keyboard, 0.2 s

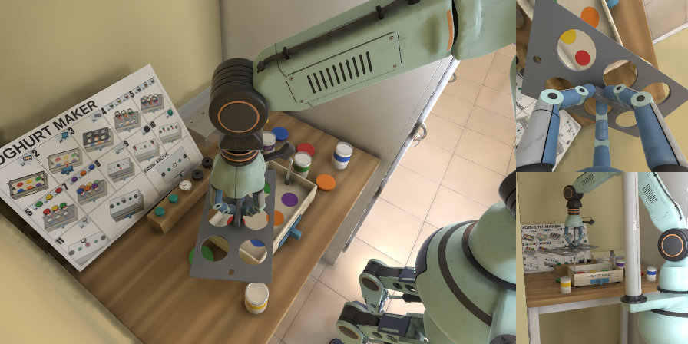R -17 498 319, -1 100 0, -7 0 -100, 12, tips 0 -19 145, 10 5 146, -10 5 146. Base. Camera 1527, 3 78 63, 100 -4 0

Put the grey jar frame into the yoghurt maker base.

> d19 r6 w29 e8 x12
